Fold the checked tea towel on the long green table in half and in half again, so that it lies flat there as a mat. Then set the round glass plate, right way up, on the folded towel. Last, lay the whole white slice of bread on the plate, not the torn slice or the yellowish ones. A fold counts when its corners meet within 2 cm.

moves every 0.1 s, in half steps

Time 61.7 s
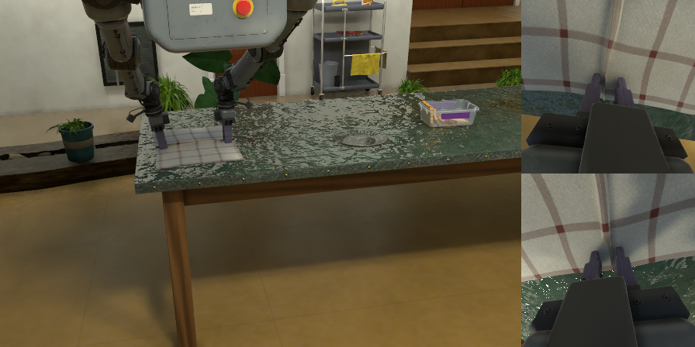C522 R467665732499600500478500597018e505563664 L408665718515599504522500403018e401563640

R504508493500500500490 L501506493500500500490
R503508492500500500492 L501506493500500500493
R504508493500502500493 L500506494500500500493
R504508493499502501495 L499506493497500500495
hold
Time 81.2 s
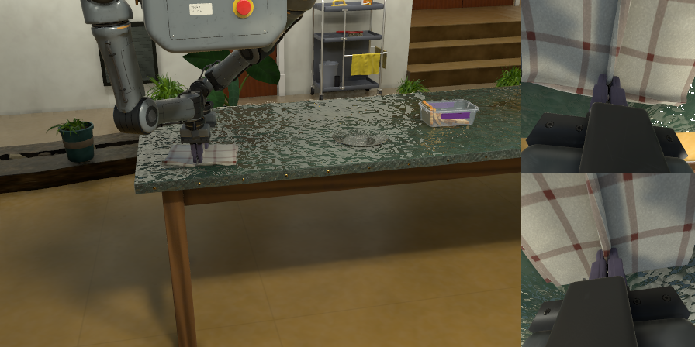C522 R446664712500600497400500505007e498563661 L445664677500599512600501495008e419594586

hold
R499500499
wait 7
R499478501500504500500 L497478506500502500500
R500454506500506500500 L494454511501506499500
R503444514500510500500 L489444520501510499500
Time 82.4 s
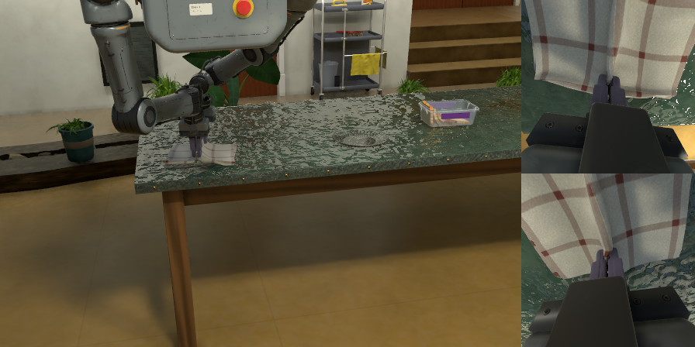C522 R446657712499600497400500508007e501564662 L444657679501599513600500492008e418594586

R504444518499514499500 L483444525500514500500
R500446523499518499500 L480446531500520500500
R498452527500520500500 L477452534500522500500
R500472517500514500500 L487472521
R503492506 L496492507500504500500
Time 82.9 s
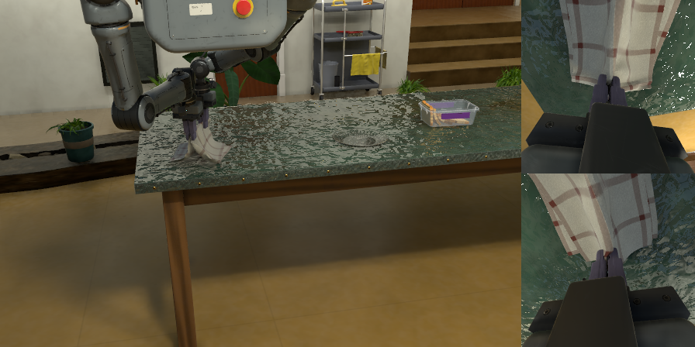C522 R447646718499600497403500523007e502562664 L439646686503599513597500478008e416593591

hold
hold
hold
hold
hold
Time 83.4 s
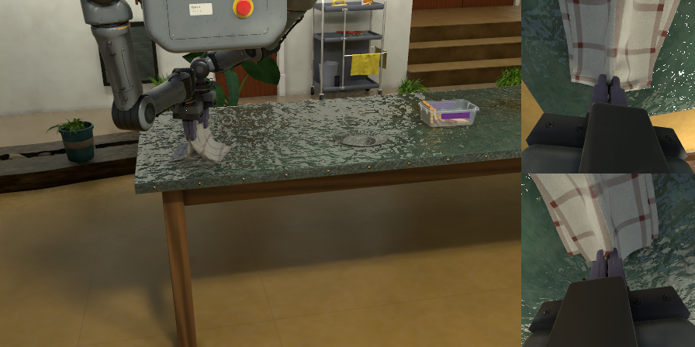C522 R447646718499600497403500522007e502562665 L439646686503599513597500477008e416593591

R500516492500494500500 L507514490500494500500
R499530484500490500500 L513530482499488501500
R500538480499488501500 L516538476499486501500
R499538482499486501500 L514538477500486500500
R499536484500486500500 L511538480500486500500
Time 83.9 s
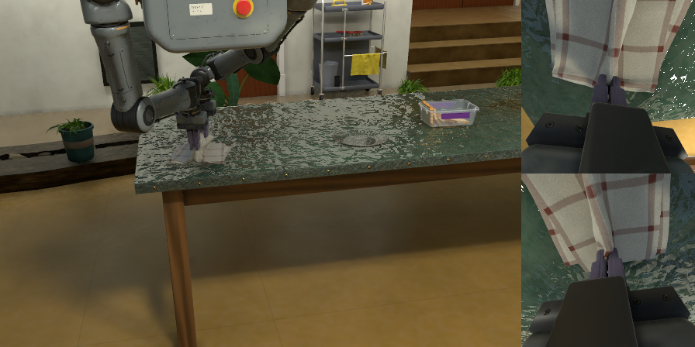C522 R447655714500600496401500512007e501563663 L443655681501599512599500488008e416594588

R497534486501488501500 L511536480500488500500
R499532490501492501500 L510532484500492500500
R500528494500494500500 L507528490500496500500
R499526499 L504524496501496499500
R497524500500498500500 L503524494
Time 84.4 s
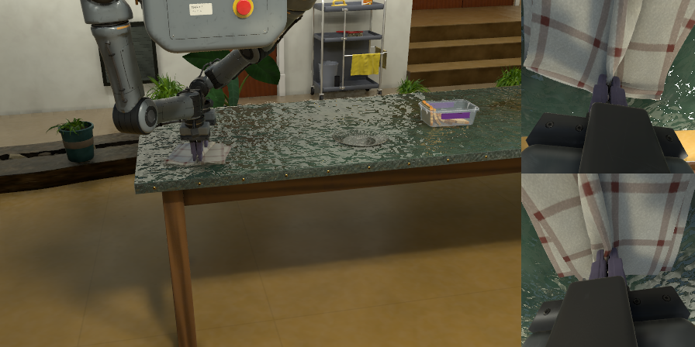C522 R446663712500600496400500506007e498562662 L445663678501599513600500495008e418594586

R499514499
R503508497 L501506496
hold
hold
R501500499 L501500499
hold
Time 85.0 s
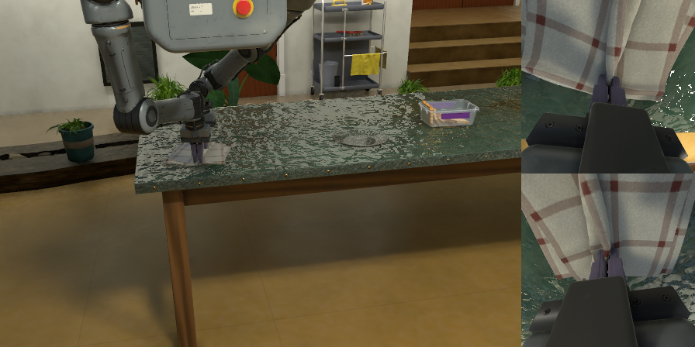C522 R446664712500600496400500505007e497561662 L445664677501599513600500495008e419594586

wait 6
R500500500500500500515 L500500500500500500514
hold
hold
hold
hold
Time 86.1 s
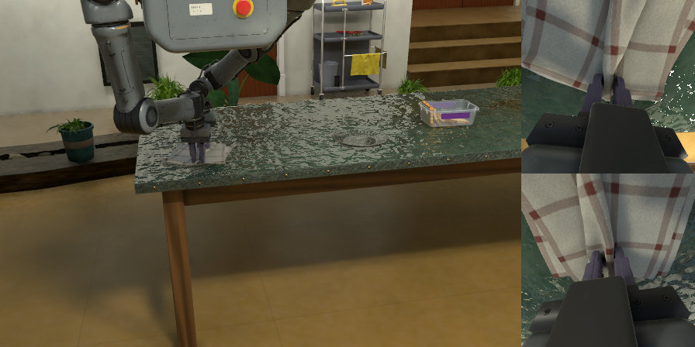C522 R446664712500600496400500505022e497561662 L445664677501599513600500495022e419594586

hold
hold
R500486500 L501484499
R500462497 L500460500
R507442499500504500500 L494442503497502500500
R514434500500508500500 L484434507497508500500
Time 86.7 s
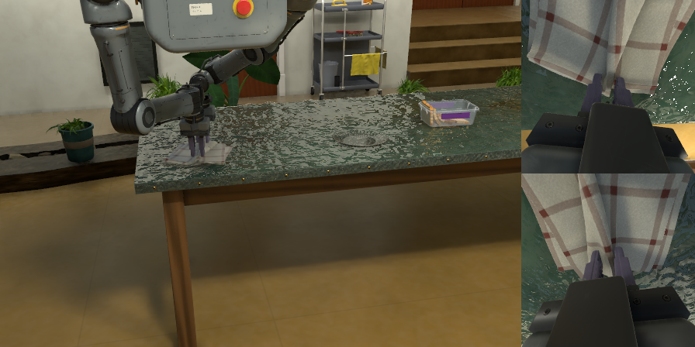C522 R446656711499600496400500507022e502564662 L445656677501599512600500494022e416594586

R517446503500518500500 L482446510500518500500
R516470501499530501500 L482470510500530500500
R516486499497536500500 L482488507499536501500
R518492499497538500500 L479492510499538501500
R518494501499538501500 L476494513499538501500
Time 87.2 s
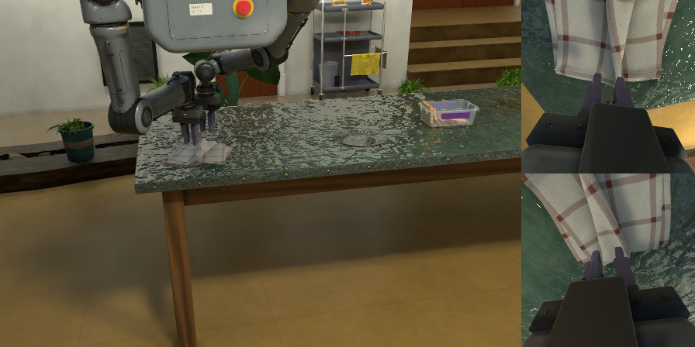C522 R451647712498600496406499533022e508569661 L439647680503599511594500467022e415594586

R521496501500538500500 L476494513499538501500
R521496501500538500500 L477496511499538501500
R520498500499538501500 L477498514499536501500
R518498499499538501500e507522476 L479498515499536501500
R516498496500536500500 L482498518500538500500
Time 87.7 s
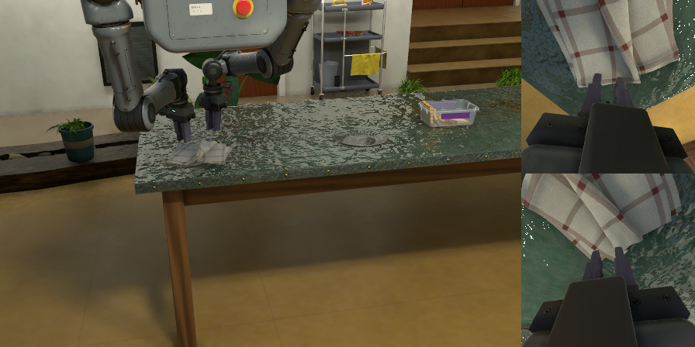C522 R457646712496600497424499565022e512575655 L433646684506600508577501436022e417593590

R511502492500536500500 L482500518500538500500
R510504490500538500500 L484502521499538501500
R507504490499538501500 L487502527499538501500
R506504489499538501500 L489504528499536501500
R504506484500538500500 L491506528499536501500
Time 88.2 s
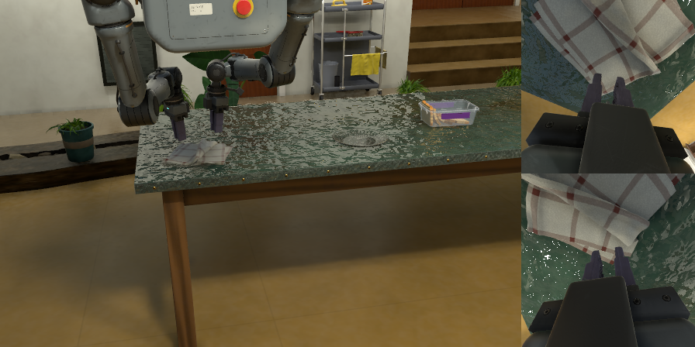C522 R459647709494600498452499588022e513580648 L429647690507600504549500413022e419592598

R501506482500536500500 L494506531500538500500
R500508483499536501500 L496506533500538500500
R500508483499538501500 L494508531499536501500
R501508482500538500500 L494508531499536501500
R501508482500536500500 L494506531500536500500
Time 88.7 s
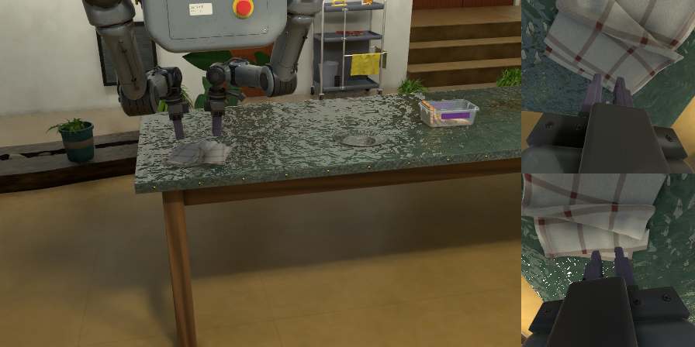C522 R459649704493600500486499599022e514585639 L427649699508600500514499401022e417587609

R503506486500530500500 L496506527500532500500
R501504490500524500500 L496504521499524501500
R501504493500514500500 L497502511501514501500
R500502497 L499500504
L500502500500500500500
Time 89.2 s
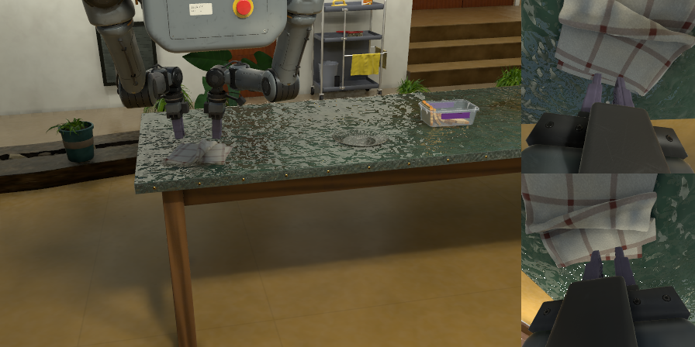C522 R460650702493600501505499600022e515587635 L427650704507600499495500400022e415584616

hold
hold
R500510500 L500510500
R503528500497500500500 L500530500
R504542501 L499542499
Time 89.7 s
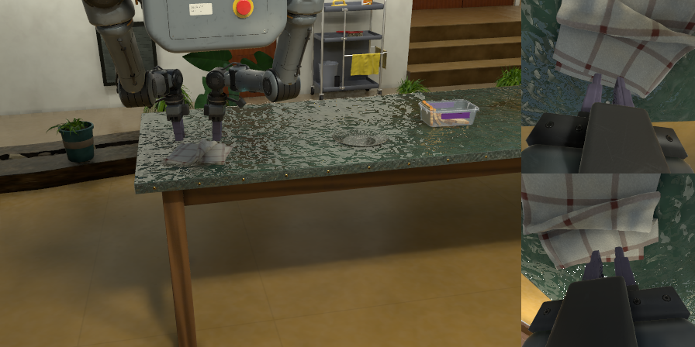C522 R460653702493600500505500600022e516587636 L427653704507600499496499400022e414584617

R503548503 L499546501
R504542501 L500542500
R503530500 L500532500500502500500
R501522501 L500524500
R500520500 L500520500
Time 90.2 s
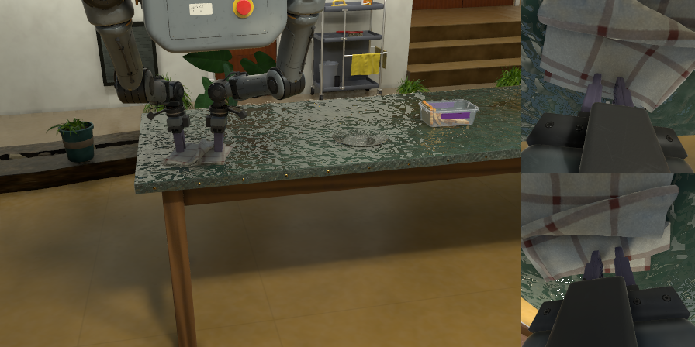C522 R461663702493600500505500600022e519586640 L426663704507600499495499400022e412582620

R508514500 L493514501
R520506497 L482504501
R528502497 L472504500
R530502496 L470504498
R530502496 L469504497500500500500
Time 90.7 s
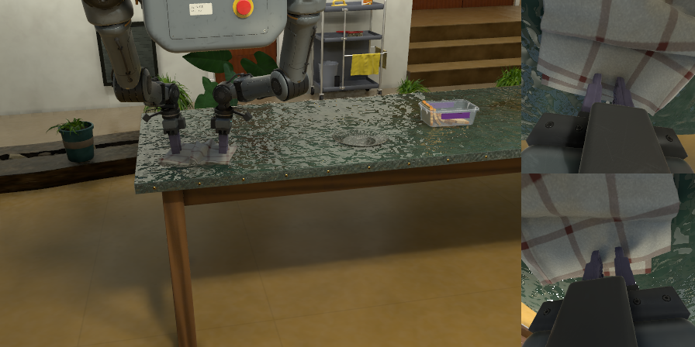C522 R466665702493600500505500600022e522587638 L421665705507600499495500400022e410582620

R530502496 L470504498
R530502496 L470504498
R531502497 L469504497
R531502497 L469504497
R530502496 L470504498
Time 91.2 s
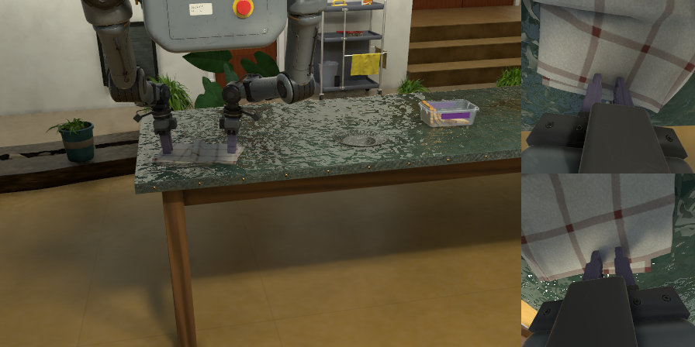C522 R473665702493600500505500600022e527589636 L414665705507600500495500400022e407581621

R523502497 L476504498
hold
hold
R503504497
hold
R503488497 L497488497
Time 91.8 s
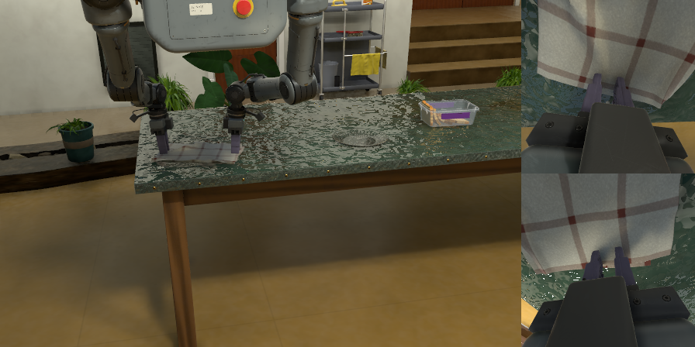C522 R476665702493600500505500600022e528589635 L411665705507600500494500400022e405581621

R503464497499502499485 L497466497
R501446501500498500500 L504446496500496500500
R506438509500492500500 L514438492501490499500
R513452510500482500500 L525450489501482499500
R514474509500472497500 L534472483501472499500
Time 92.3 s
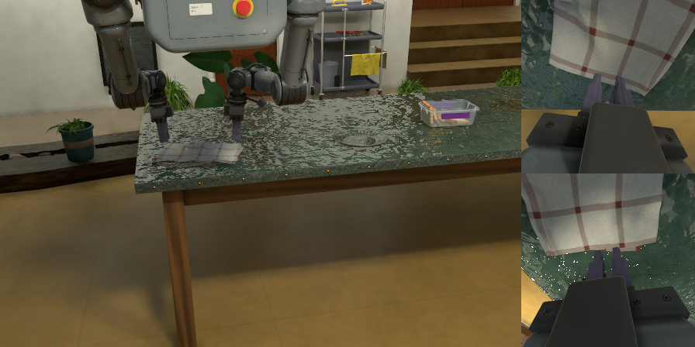C522 R478652702493600500498500600008e521590632 L413652703508600501502501400022e410585615

R513488510500466497500 L540488480501466496500
R514492511501466499500e491496508 L541494479501466496500
R514494511501466499500e492498503 L542494480503466497500
R516494510501464499500e494496506 L544494479504466496500
R516494513501464499500e497494508 L542496480504466496500
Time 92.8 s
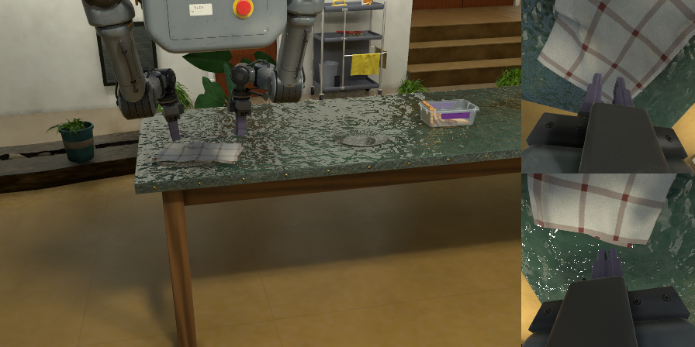C522 R482649705494600499466499594004e519588634 L425649698510599507534503406022e417590605

R517494514501466499500e497496508 L541496482501466496500
R516496513500466500500e497496508 L542496480501464496500
R513498513500466500500e501496510 L544498482503464497500
R508500511501466499500e507496510 L547500482503466497500
R504502507501466499500e507496507 L552502482503466497500
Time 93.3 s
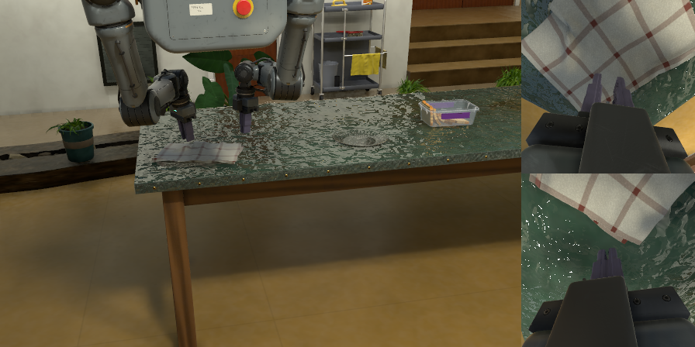C522 R485649709496600498437499577004e519587637 L437648692510599512564503423022e420592596

R501504507501466499500e507496510 L557502483503466497500
R500504506501466499500 L559504483503466497500
R500506506501466499500e508496511 L559504486504466496500
R499506507501464499500 L559506486503466494500
R497506506501464499500 L559508483501466496500
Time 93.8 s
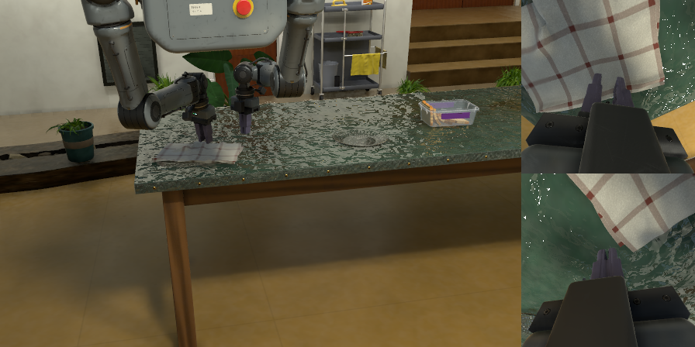C522 R485650710498600497415500552004e521586641 L453649688508598518586502448022e420593592

R497506508501466499500 L559506486503466497500e514498500
R497506506500468500500e510494516 L558506487503466497500e517498503
R497506506500468500500e506496509 L559506486503468497500
R496508504500472500500 L550506487503472497500
R497504503501478499500 L537504492503478497500
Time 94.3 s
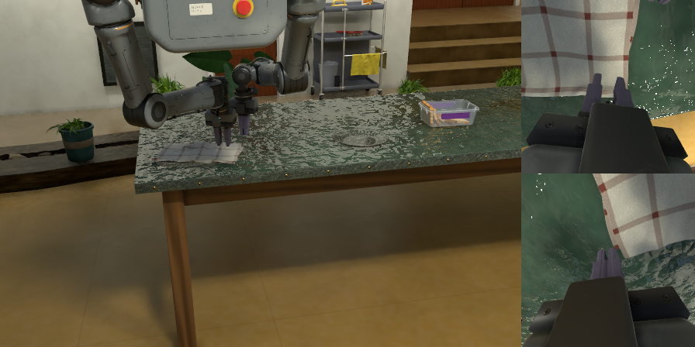C522 R484652712500600497403500524004e524584645 L469651684505597523597501477022e424592593

R500502503501486499500 L521502496501486499500
L508500497
hold
hold
R500502500 L499502501500500500516
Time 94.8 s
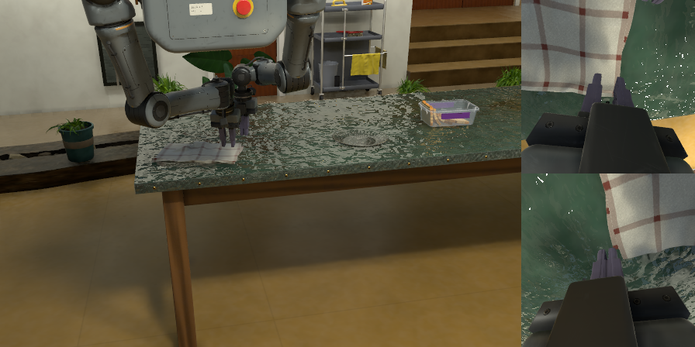C522 R484652712500600498402501518004e525583646 L472651684504597524599500483022e425592594

R497516503 L497518506
R496534504 L494532511499502499500e503500503
R499542504500500503500 L491540514e497500506
R499542504 L489540514e496498510
R497532503 L496532510501500499500e497498508
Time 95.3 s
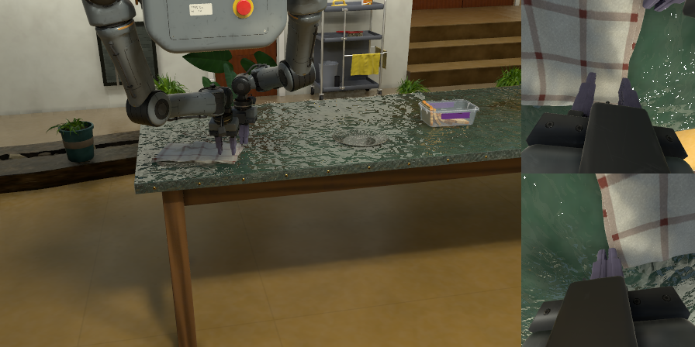C522 R484662713499600498402500518004e528582649 L470661687504597523598500483038e426591596

R500522503 L500522506e497498506
R500518500 L499518501e496500504
R500516500 L499516499e496500501
L500510494500502500500
L501504487500504500500
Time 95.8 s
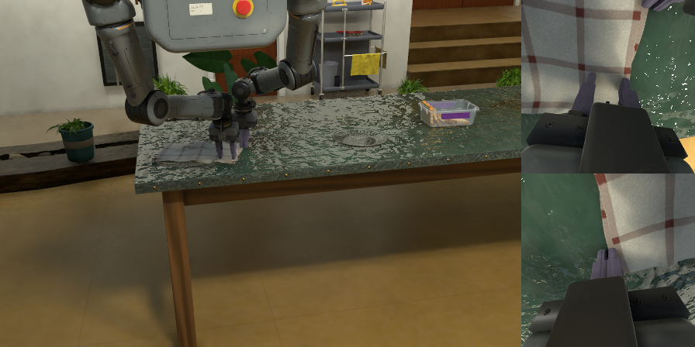C522 R483665714499600498402499518004e528581650 L470664687505597524598499482038e425591596

L500504480500506500500
L500504480500506500500
L500504480499506501500
L500504480499506501500
L501504479499506501500
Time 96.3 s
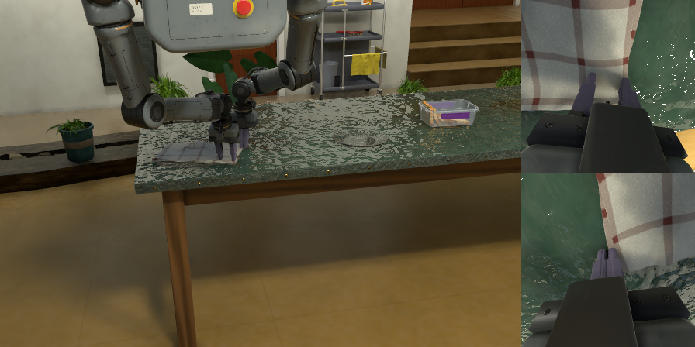C522 R483665714499600498402499518004e528581650 L470664683506597524597500477038e423592593

L500504480
L500504486
L500504492499502499500
hold
hold
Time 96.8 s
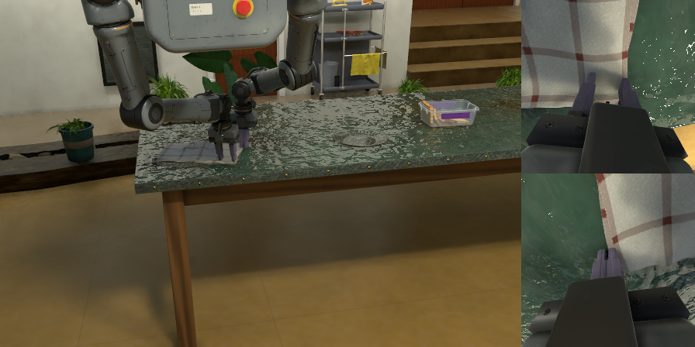C522 R483665714499600498402499518004e528581650 L470664681507597524597499475038e422593591

R503498497501500499500 L497496506499498501500
R504492496 L496488516499494501500
R506494500500500497500 L496490524500490503500
R506500503 L494500525500488503500
R504508501 L496510518
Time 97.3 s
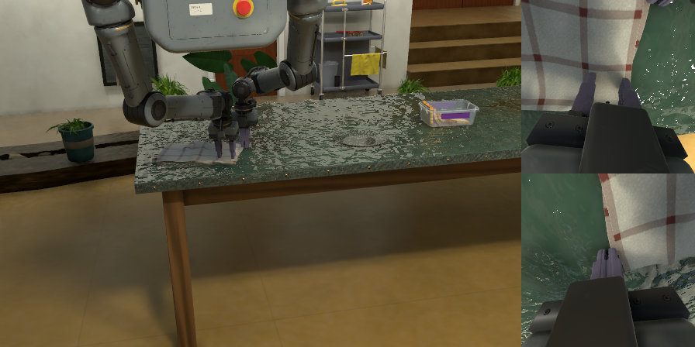C522 R485664714500600499402501518004e529582649 L469663686504597524598501482038e423592595

R501514499 L499516504
R500512497 L500512492500502500500
L500508483499506501500
L500508477499508501500
L500508475499506501500
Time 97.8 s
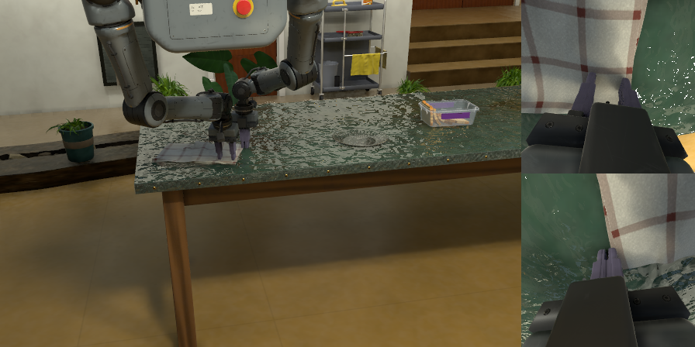C522 R485665714500600499402500517004e529581650 L469664685505597524598500479038e423592595

L499508473499506501500
R503508494 L500508475499508501500
L500508480
hold
hold
hold
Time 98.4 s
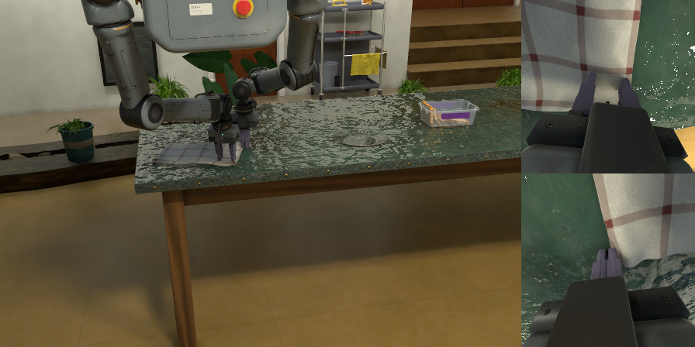C522 R485665714500600499402500517004e529581650 L470664682506597524597500475038e422593592

R500482494 L497482492
R494456494500500500540 L493456490497500500515
R462446498500498500540 L472446497496498501500
R426450500497498500540e442492504 L445452498494496503500
R401460500497500500540 L425464498492494503500
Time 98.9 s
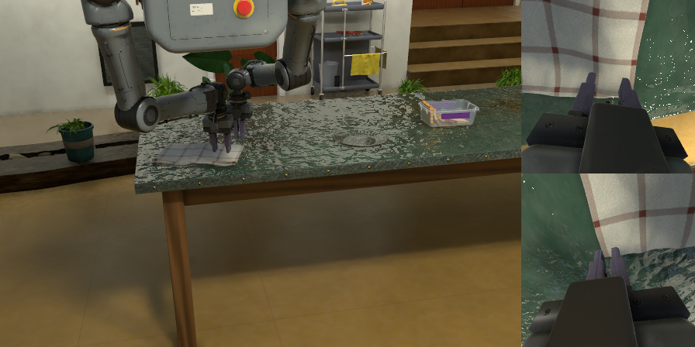C522 R477655714500600498401500517020e523581649 L464654680504598521597501477038e418594590

R394472495497500500532 L421476494490494501500
R398478497 L424480494490492501500
R402478498500498500500 L428480495490492501500
R419482498 L441484497493494501500
R442486498499498501500 L458490497496496501500
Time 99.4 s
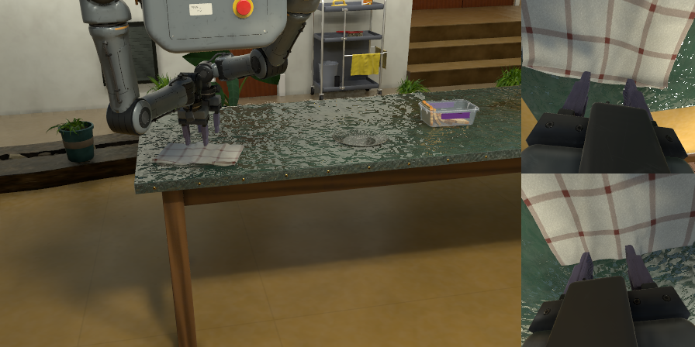C522 R450648713500600497401501516052e506573655 L443648679502599513599500483053e414594586

R473494498 L479496499
R492498500
L501500499
hold
R500504500 L500504500
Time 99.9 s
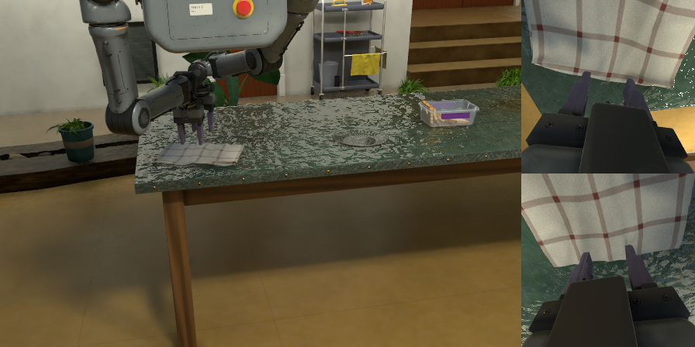C522 R446648713499600496401500515052e503571656 L441647679502599512599500484053e414594585

R499520504 L499520501
R499538507 L499538501500498500500
R497550508 L499552499
R497556508 L499556499
R499548504503500500500 L499550499
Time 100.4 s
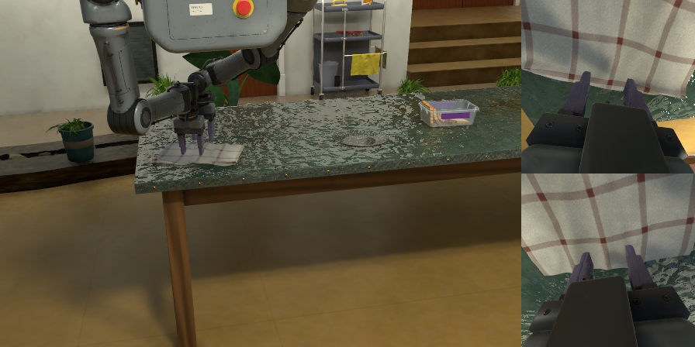C522 R446658714500600496401500515052e500566660 L440658679502599512599500485053e415594586

R499538501 L499538501
R500530500 L500528500
R500520503 L500520500
L500510500
hold
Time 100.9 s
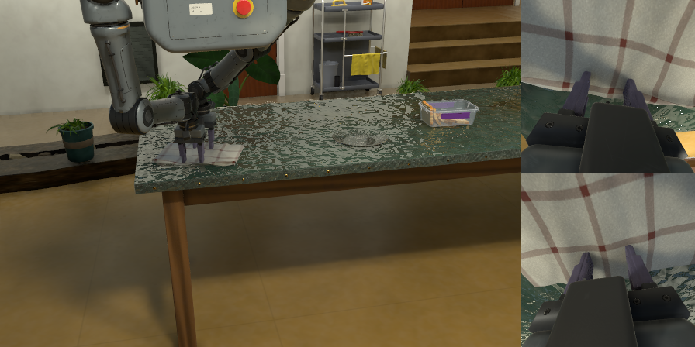C522 R445665715499600497401500515052e495561661 L440665679502599512599500485053e416594586

hold
R501504499500500500494e501506496 L500504497500500500493
R501506499500500500490e503508494 L500504497500500500490
R501506496500500500490 L500504497500500500490
R503506494499500499490
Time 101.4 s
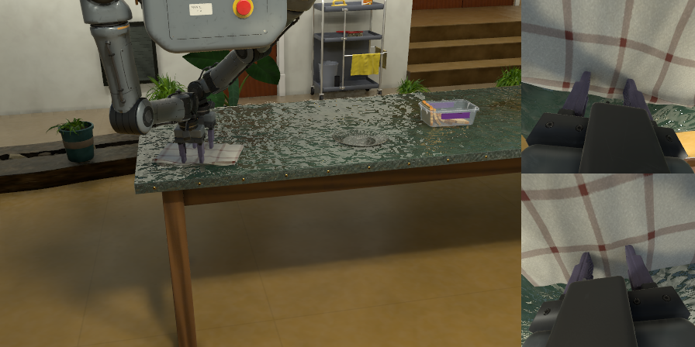C522 R445665715499600498401500515052e495563660 L440665679502599512599500485053e416594586

hold
R504506496499500501490
R503506494499500501490
R504506493499500499490 L500504497500500500490
L499504496500500500490
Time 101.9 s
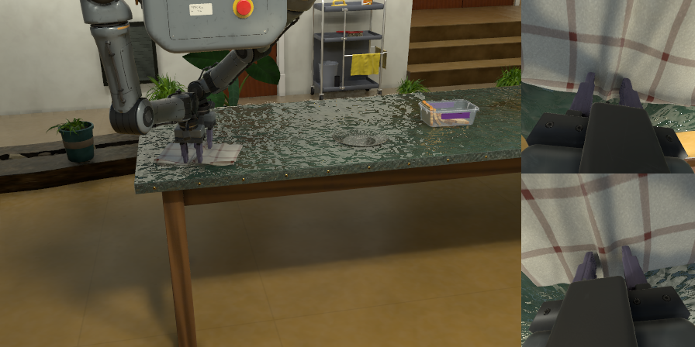C522 R445665715500600497401500515039e495562660 L440665679502599512599500485040e416594586

R504506496499502501490 L499506496500498500490
R503506494499502501490 L500506497500498500490
R504506493499500499490 L500504497500500500490
R503506494499500499490 L499504496500500500490
R503504494499500499490 L500504494500500500490
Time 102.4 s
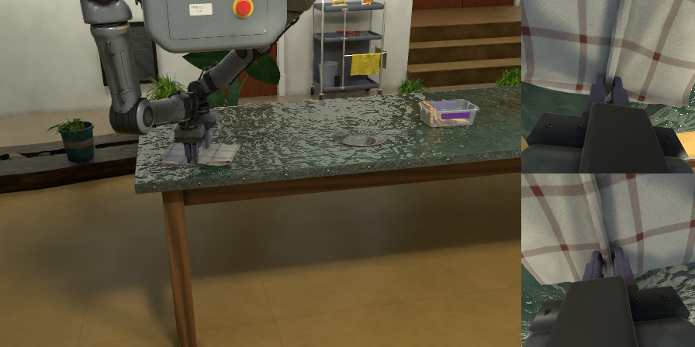C522 R445665715499600497401500515022e495562660 L440664679502599513599500485013e416594586

R503500494500500500490 L501500496500500500494
R503496494499500501492 L500496497499500501495
R503496494499500501494
L499496501
L500498500
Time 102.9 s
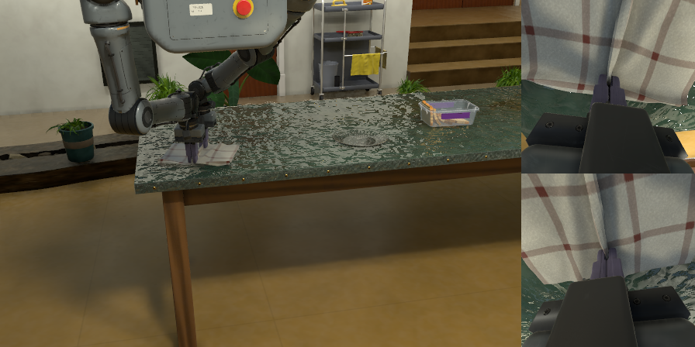C522 R446664714499600497401499515004e497565660 L440664679501599512599500485007e416594586

hold
hold
hold
R500474503499502499500 L497476506501504499500
R500448508499506499500 L491450514501508499500
R501438518500514500500 L486438525501514499500
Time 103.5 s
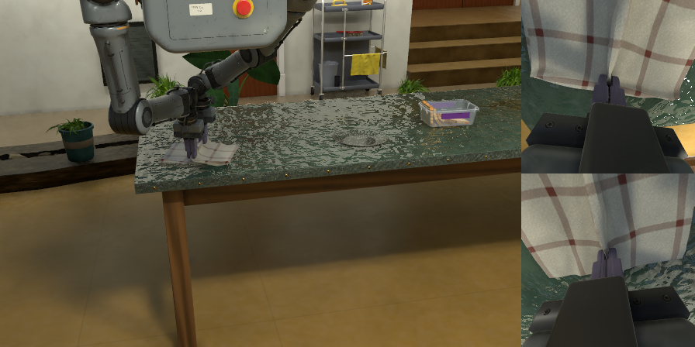C522 R445658715499600497402500517004e500566659 L439658680502599513598500482007e415594586

R504442521500518500500 L481440532500516500500
R503462514499512499500 L489462523500512500500
hold
R499500499
L500502497
